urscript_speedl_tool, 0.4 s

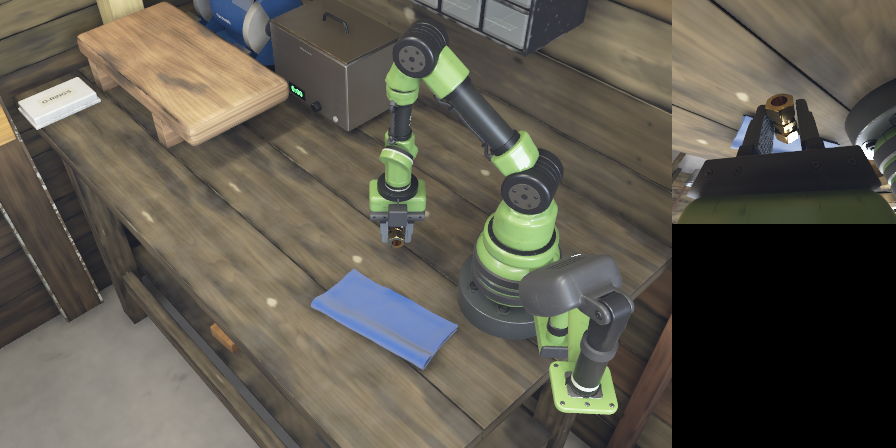R 74 905 887, 0 100 0, 100 0 -4, 30. Camera 979, -3 71 71, 100 4 0

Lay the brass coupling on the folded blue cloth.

speedl(in_tool([-0.197, -0.039, 0.004, 0.01, 0.01, -0.67]), a=5)
rq_move(255)
